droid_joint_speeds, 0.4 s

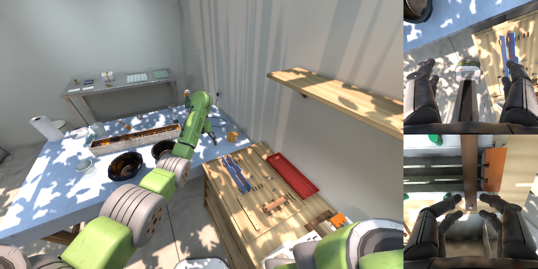R joints 98 0 75 23 138 122 -161, 13 -675 152, 0 0 -100, -94 -35 0, 32, tips 18 -24 146, 18 24 146, -18 24 147, -18 -25 147. L joints -23 67 -11 62 108 161 -139, 635 -38 293, 0 0 -100, 0 -100 0, 126, tips 18 74 147, 18 -74 147, -18 -74 147, -18 74 147. Torso joints 835. Base. Camera 116 -8 837, 73 -4 -68, -6 -100 0

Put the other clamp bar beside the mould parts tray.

[0.00, 0.01, -0.06, 0.01, 0.03, -0.06, 0.03, 0.75, 0.000, 0.000, 0.000, 0.000, 0.000, 0.000, 0.000, 0.000, 0.000, 0.000, 0.000, 0.000, 0.00, 0.00, 0.00, 0.00, 0.00, 0.00, 0.00, 0.00, 0.000, 0.000, 0.000, 0.000, 0.000, 0.000, 0.000, 0.000, 0.000, 0.000, 0.000, 0.000, 0.000, 0.000, 0.000, 0.000]
